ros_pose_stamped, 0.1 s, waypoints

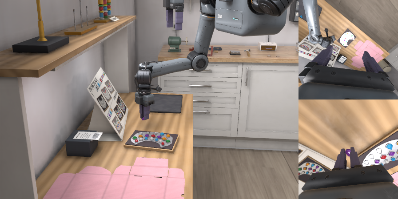R 405 -223 69, 1 0 -100, -45 89 -1, 17. L 316 -56 539, 0 0 -100, 0 100 0, 94. Base. Camera 856 1317 709, -28 -90 -32, -95 30 -1
right_pose: {position: {x: 0.4054, y: -0.2226, z: 0.0692}, orientation: {x: -0.232, y: 0.973, z: -0.003, w: 0.002}}
right_gripper: {position: 0.0166}
left_pose: {position: {x: 0.3156, y: -0.0563, z: 0.5395}, orientation: {x: 0.000, y: -1.000, z: -0.001, w: 0.000}}
left_gripper: {position: 0.0940}
base: {forward: 0.0000, left: 0.0000, turn_left: 0.000}

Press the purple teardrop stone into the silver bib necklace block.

right_pose: {position: {x: 0.3939, y: -0.1441, z: 0.0682}, orientation: {x: -0.407, y: 0.914, z: -0.003, w: 0.002}}
right_gripper: {position: 0.0000}
left_pose: {position: {x: 0.3155, y: -0.0565, z: 0.5388}, orientation: {x: 0.000, y: -1.000, z: 0.000, w: 0.000}}
